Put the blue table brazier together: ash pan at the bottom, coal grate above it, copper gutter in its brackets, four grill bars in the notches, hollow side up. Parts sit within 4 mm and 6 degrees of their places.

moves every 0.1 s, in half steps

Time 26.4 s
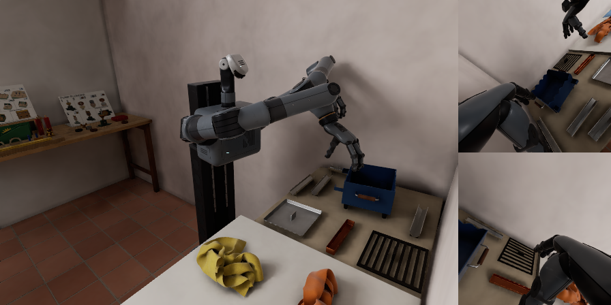C522 R601596463501600500561499421096t517487622i529606624m506607625r482607621e503556449 L623582568500600499439500579096t517513622i529394623m506393625r482393621e577546513

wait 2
Rr501490501
Rr504458495
Rr505437468
Rr503450449
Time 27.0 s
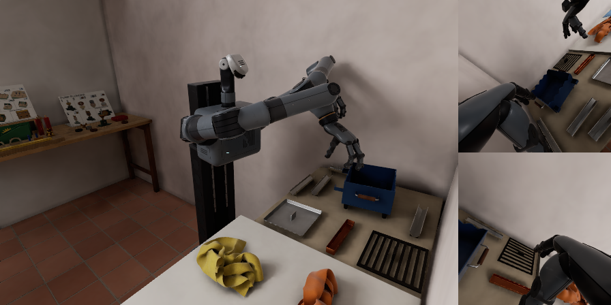C522 R601596463501600500561499421096t517487622i529606624m506607625r486562613e503556449 L623582568500600499439500579096t517513622i529394623m506393625r482393621e577546513

Rr501478455
hold
Rr500500492
hold
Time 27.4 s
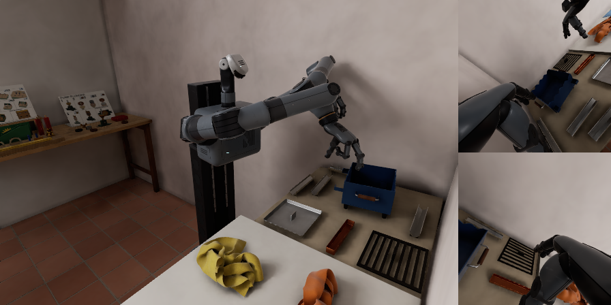C522 R601596463501600500561499421096t517487622i529606624m506607625r487540568e503556449 L623582568500600499439500579096t517513622i529394623m506393625r482393621e577546513

R487522505500498500500t500506502i499494501m500494500 L500492496502496499500e486494497
R468558512500494500500t500511502i499489501m500488500 L503480490504490499500e465486492
R450582515500492500500t500512501i499489501m500488500 L502480489504490499500e465488492
R438588517500492500500t500512500i499488500m500488500 L499488492e481494496
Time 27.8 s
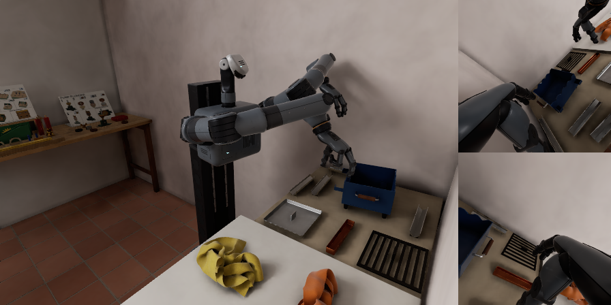C522 R596607466501600500564499423082t517497624i528595625m506596625r487540567e498560446 L623579566500600501435499576096t517513622i529394623m506393625r482393621e573544512

R434590523500490500500t500510500i499488500m500488500 L499496498502500499500
R435590525501486502500t500512500i499489500m500488500
R435588525501486502500t500513500i499489500m500488500
R432588524501488502500t500511500i499488500m500488500
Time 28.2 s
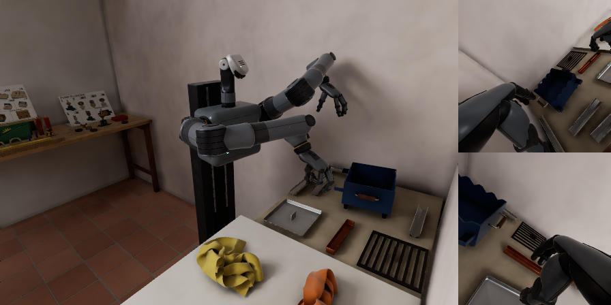C522 R581626471501600500571499429053t517512624i527581625m506581625r487540567e489567440 L623579566500600502435499576096t517513622i529394623m506393625r482393621e572544512

R434588523501490502500t500510500i499488500m500488500 L499500498
R436590522500490500500t500509500i499489500m500489500
R446586521500492500500t500509500i499494500m500495500
R455580517501494502500t500499500i500498500
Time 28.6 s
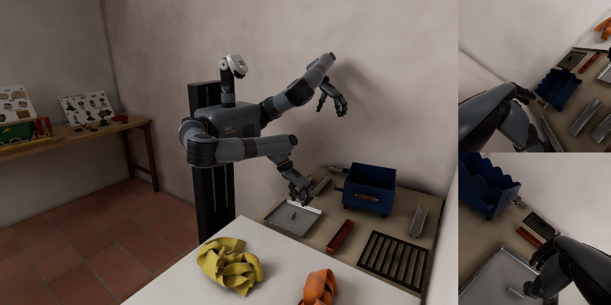C522 R568645476500600500576500435028t517523624i525567625m506568625r487540567e482574437 L623579566500600502435499576096t517513622i529394623m506393625r482393621e572544512

R472552511501496502500t500509498i500494498m500494498r500500499
R487522505t500503500i500499500m500498500r500500499
R496504501t500506498i500497499m500498499
R500500500500500500500t501513497i500495499m500495499r500500498
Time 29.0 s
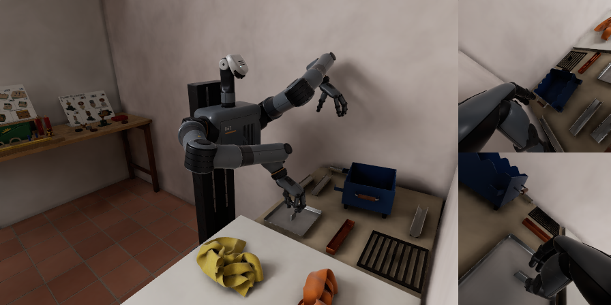C522 R564652477500600500577500436020t517528623i525565624m506565624r487540566e481577437 L623579566500600502435499576096t517513622i529394623m506393625r482393621e572544512

Rt500499500i500502500m500501500r500500501
R500508500m500502501
R502522499500498500500
R503534501
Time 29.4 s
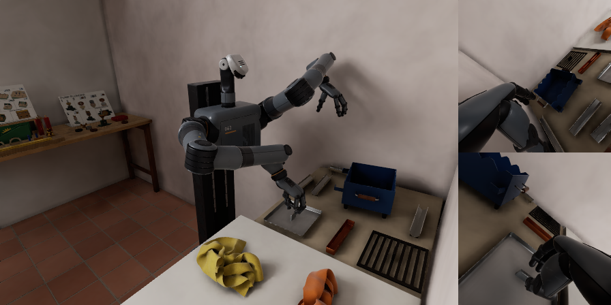C522 R564654477500600500577500437020t517529623i525566624m506565624r487540567e481578437 L623579566500600502435499576096t517513622i529394623m506393625r482393621e572544512

R501536502
R501532502
R500522500
R499512498
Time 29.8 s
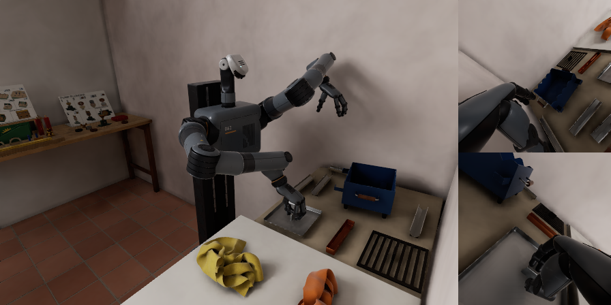C522 R564661477500600500578500437022t517527623i525566624m506566624r487540567e482582437 L623579566500600502435499576096t517513622i529394623m506393625r482393621e572544512

hold
hold
hold
R499500503t500504500i500496500m500495500
R499502503499500498500
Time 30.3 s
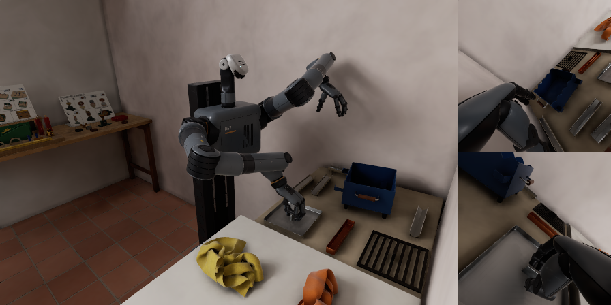C522 R564662478500600500578500437018t517529623i525564624m506563625r487540567e482582437 L623579566500600502435499576096t517513622i529394623m506393625r482393621e572544512

R499502503i500496500m500495500
Rt500503500i500496500m500495500
Ri500496500m500495500
Rt500503500i500496500m500495500
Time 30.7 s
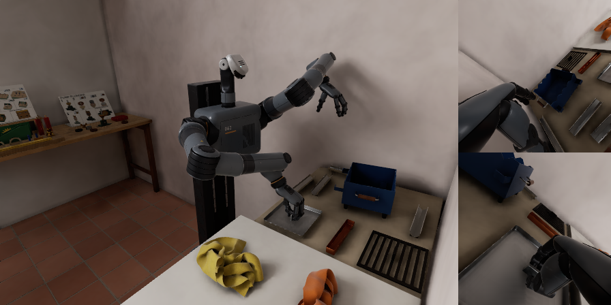C522 R564662478501600500578499437010t517533623i525560624m506558625r487540567e482582437 L623579566500600502435499576096t517513622i529394623m506393625r482393621e572544512

Rt500503500i500496500m500500499
Rt500503500i500496500m500501499
Rt500503500i500495500
Rt500503500i500501500
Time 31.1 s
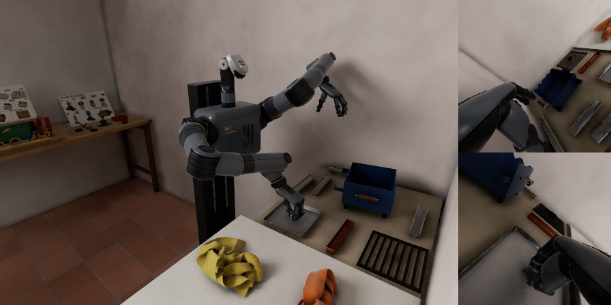C522 R564662478501600500578499437005t517536623i524557625m506558624r487540567e482582437 L623579566500600502435499576096t517513622i529394623m506393625r482393621e572544512

Rt500503500
Rt500504499i500495499m500498500
Rt502516494i499487496m500492497r500500497
Rt503527487i498481492m500487493
R500498500t504530485i498480491m500486492r500500497
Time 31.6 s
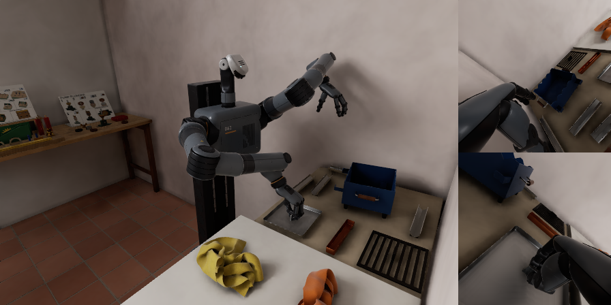C522 R564662478501600500578499437001t517539623i524556625m506556624r487540565e482582437 L623579566500600502435499576096t517513622i529394623m506393625r482393621e572544512

R500492500t504530485r500500497
R500478500t505530485m500487493r500500497
R500462500r500500497
R500448500i498480491r500500497
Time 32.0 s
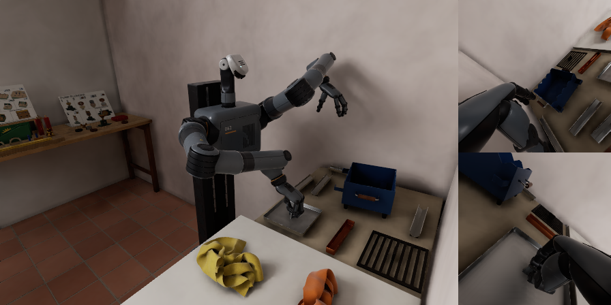C522 R564658478500600500578500437000t517539623i524555625m506556623r487540561e481580437 L623579566500600502435499576096t517513622i529394623m506393625r482393621e572544512

R500442500
R498462501r500501497
R500484500
hold
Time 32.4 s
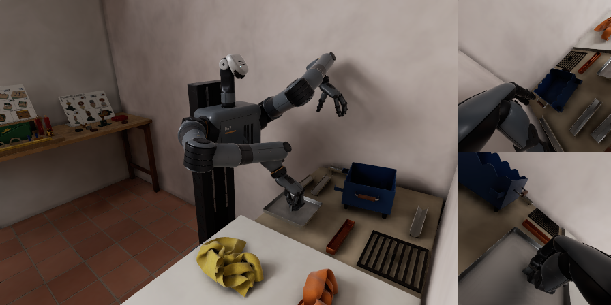C522 R564651478501600500578499437000t516539623i524555625m506556623r487541558e480576436 L623579566500600502435499576096t517513622i529394623m506393625r482393621e572544512

Rr500501499
R498494501 L493498505500498500500
R488468496501506502500 L467492519500488500500
R476438488501514502500 L436484533500478500500e494504496
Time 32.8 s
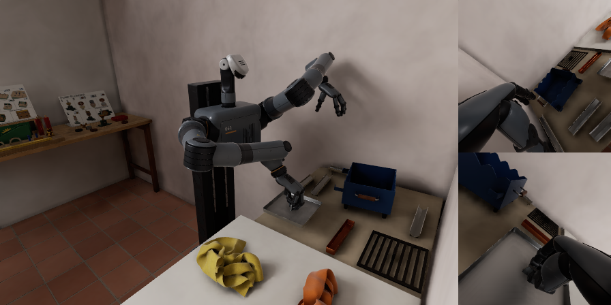C522 R563648477500600500577500436000t516539623i524555625m506556623r487542557e479574436 L621578567500600502432498574096t517513622i529394623m506393625r482393621e571544512

R468422482500520500500 L415476541497474499500e495498498
R462416478498522501500 L408474546497474499500
R462416478499524503500 L406474546498478501500
R462416478500524504500 L408476546501482502500e502472516
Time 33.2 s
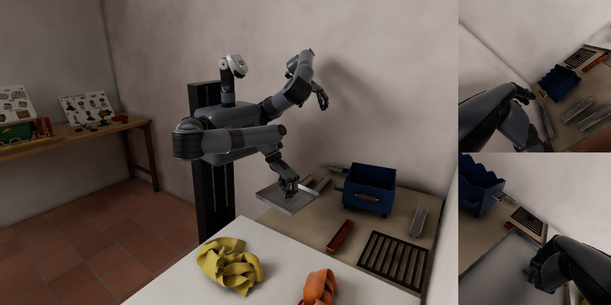C522 R556631473500600500565500424000t516539623i524555625m506556623r487542557e471565436 L602573577501600501420501560096t517513622i529394623m506393625r482393621e569541513

R465420481500522504500 L412478544501482502500e503470520
R471426485499518503500 L421480539498482501500e500466522
R484454491500510500500 L451488523499488503500
R494482496500504500500 L482496509
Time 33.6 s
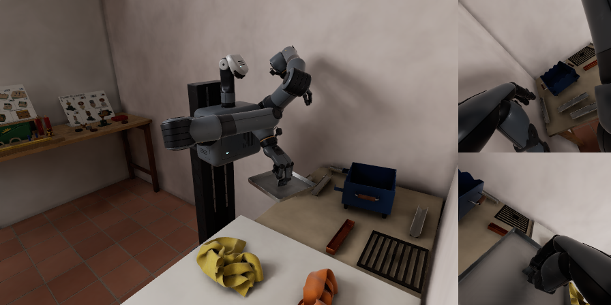C522 R550617470499600500556501417000t516539623i524555625m506556623r487542557e465558437 L587569584502600500414501550096t517513622i529394623m506393625r482393621e569535517

hold
hold
L500500500500500500500
hold
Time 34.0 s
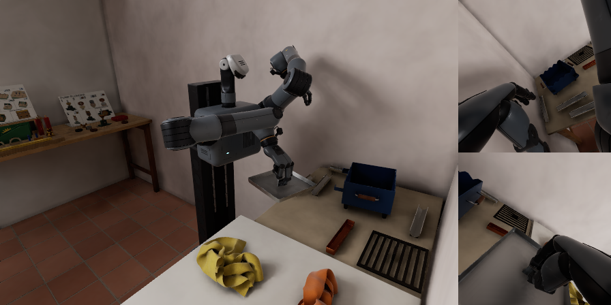C522 R550618469498600500555501417000t516539623i524555625m506556623r487542557e465558438 L587569584500600501414500550096t517513622i529394623m506393625r482393621e570535517

hold
R498496501
L501500502
hold
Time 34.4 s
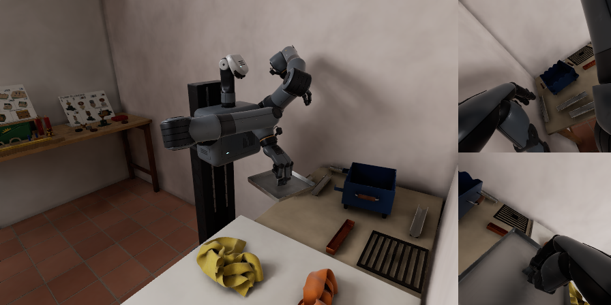C522 R550617469498600500555501417000t516539623i524555625m506556623r487542557e465558438 L587569584501600501414500550096t517513622i529394623m506393625r482393621e570535517

hold
hold
B500500502
Rt506530485m500488494r500501500 B499500506
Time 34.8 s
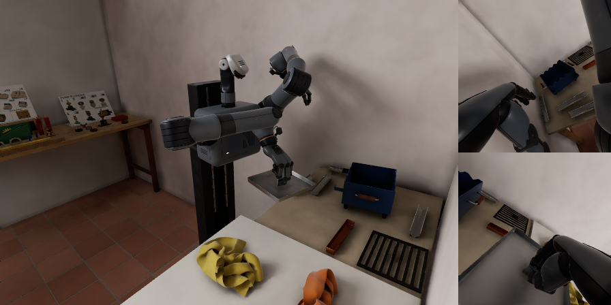C522 R550617470498600500555501417000t516539623i524555625m506556623r487542557e465558438 L587569585501600501413500550096t517513622i529394623m506393625r482393621e570535517

L500500500 B497500513
B496500521
R501496504 B495500528
L500500504 B493500534
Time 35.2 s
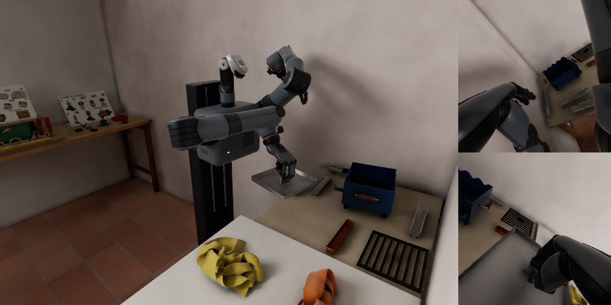C522 R554617475498600500561501420000t517539623i524555625m506556623r486543557e471558437 L584569592501600501410500544096t517513622i529394623m506393625r482393621e571535522

B491500541
R499498503 B490500547
B490499552
B489499557
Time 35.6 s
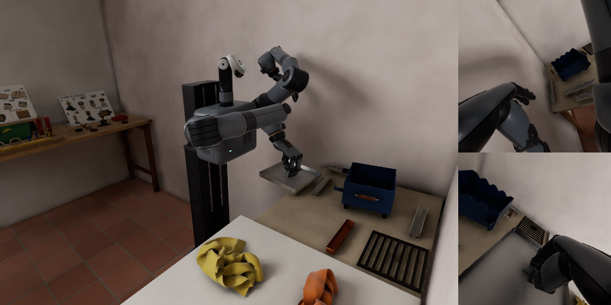C522 R562617486498600500570501428000t517539623i524555625m506556623r486543557e485558438 L576569606500600501406500533096t517513622i529394623m506393625r482393621e572535536

B487499562
B486499567
R499496503 B486499571
B485499575
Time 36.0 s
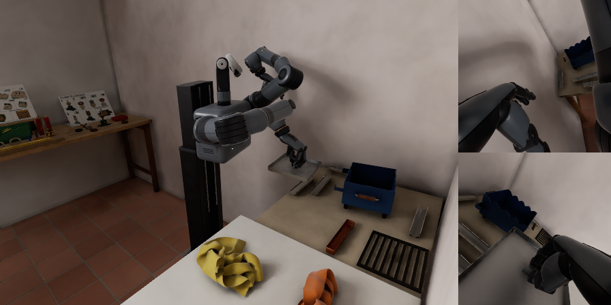C522 R572617508498600499584501446000t517539623i524555625m506556624r486543557e505558443 L559569628500600501401500511096t517513622i529394623m506393625r482393621e571535556

L498500501 B484499578
B483499581
B483499584
B483499585
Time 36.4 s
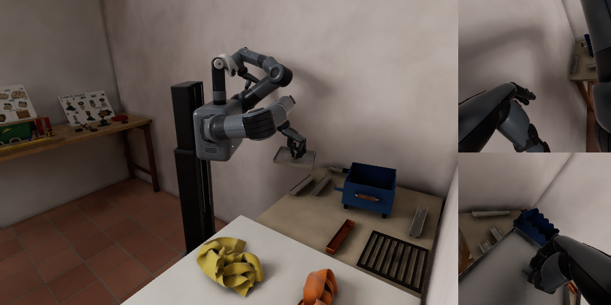C522 R577617533498600499595501467000t517539623i524555625m506556624r486543557e527558454 L536569646500600501401500487096t517513622i529394623m506393625r482393621e565535579

B483498586
B482498587
B482498586
B483498584
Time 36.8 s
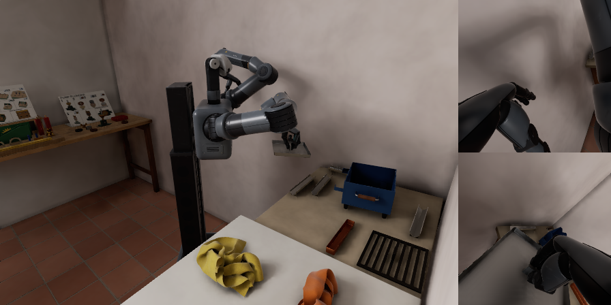C522 R575617560499600498600501493000t517539623i524555625m506556624r486543557e547558471 L506569660500600501407500462096t517513622i529394623m506393625r482393621e552535602

B483498583
Rt507530484i498479490 B483498581
B484498579
B485498576
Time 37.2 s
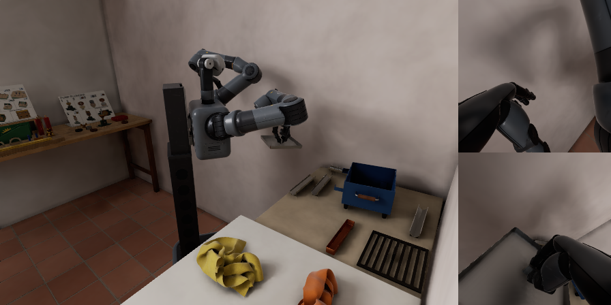C522 R567617585499600498598501517000t517539623i524555625m506556623r486543557e562558492 L476569665500600501420500441096t517513622i529394623m506393625r482393621e534535620

B485499572
B485499568
B487499565
B488499561
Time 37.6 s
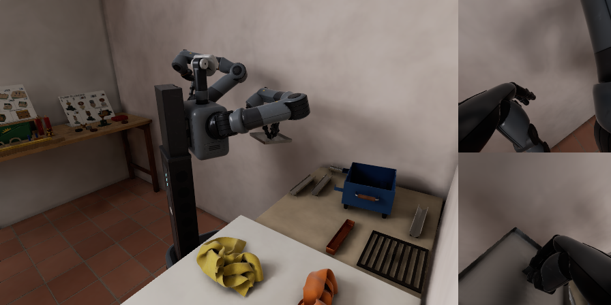C522 R556617604500600498593501537000t517539622i524555625m506556623r486543557e570558512 L451569663500600501433500426096t517513622i529394623m506393625r482393621e516535632

B489499555
B490499549
B491499544
B492499538
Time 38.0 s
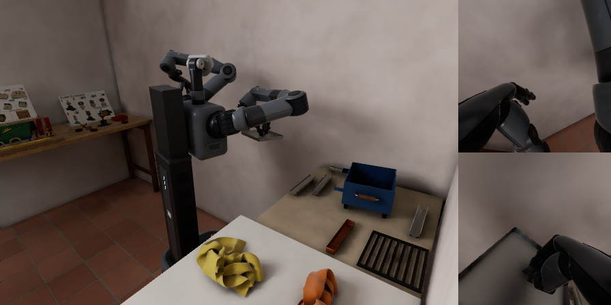C522 R546617615500600498587501550000t517539622i524555625m506556623r486543557e573558528 L434569659500600501444500417096t517513622i529394623m506393625r482393621e502535637

L502500499 B494499532
R501498497 B495499525
B497499518
B498499512
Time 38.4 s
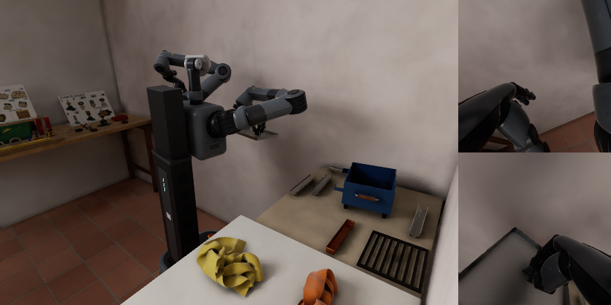C522 R541617620500600498583501555000t517539622i524555625m506556623r486543557e574558535 L426569656500600501450500413096t517513622i529394623m506393625r482393621e494535640

L502498499
hold
L500500500
hold
hold
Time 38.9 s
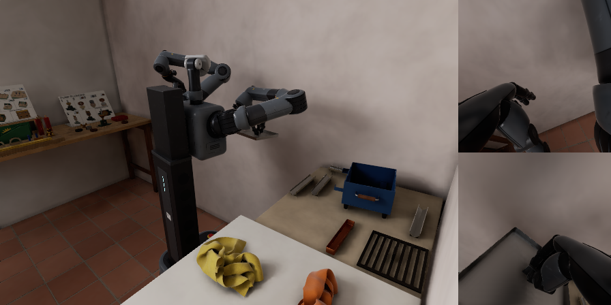C522 R541617620500600498583501556000t517539622i524555625m506556623r486543557e574558536 L426569656499600501451500413096t517513622i529394623m506393625r482393621e494535640

hold
R527498470500510500500 B500500500
R558498439502520499500
R575498422502528499500
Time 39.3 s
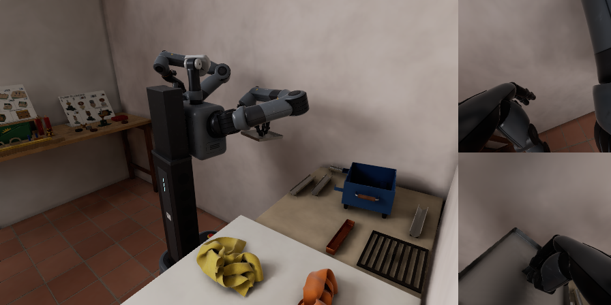C522 R549617612500600499588500548000t517539622i524555625m506556624r486543557e573558528 L426569657499600500451500413096t517513622i529394623m506393625r482393621e494535640

R578498419502530499500
R578498423500532500500
R578498425499536498500
R578498425499536498500
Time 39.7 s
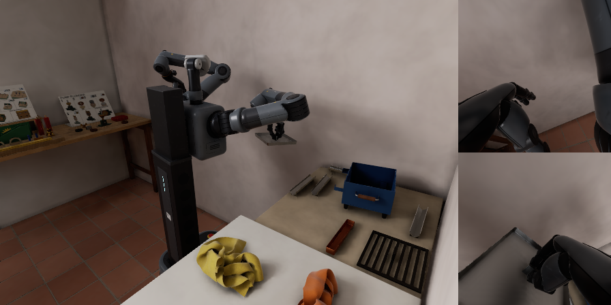C522 R566618595501600499597500524000t517539622i524555625m506556624r486543557e567558506 L426569656499600500451500413096t517513622i529394623m506393625r482393621e494535640

R580498423499536498500
R578498423499534498500
R578498423501532497500
R578498423501528497500
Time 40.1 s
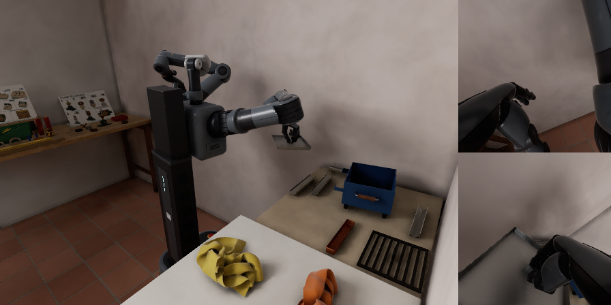C522 R583618578501600500600499500000t517539622i524555625m506556624r486543557e558557491 L426569656499600501451500413096t517513622i529394623m506393625r482393621e494535640

R575498422499524498500
R574498420499522498500
R576500419501518497500
R574500420501516497500t505529485m500488494
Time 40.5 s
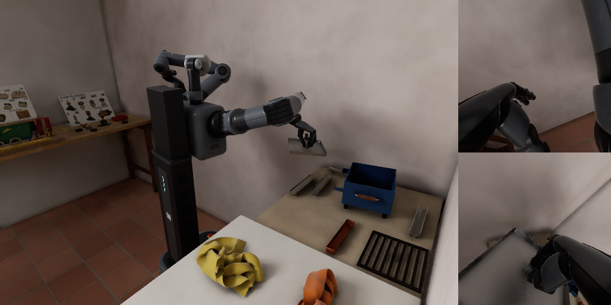C522 R599618561502600500599498485000t518539622i524555625m506556624r486543557e547555481 L426569656499600501451500413096t517513622i529394623m506393625r482393621e494535640

R574500418501514497500
R573500416499514498500
R572502419499514498500e476502483
R572502419501514497500
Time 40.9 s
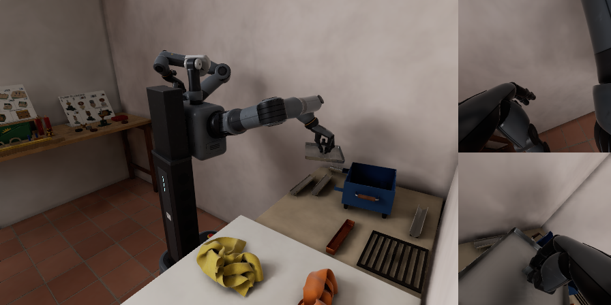C522 R615619543503600500597497475000t517539622i524555625m506556624r486543557e540554477 L426569656499600501451500413096t517513622i529394623m506393625r482393621e494535640

R574504418501514497500
R571506417499516498500
R572506419501516497500
R574506420501518497500
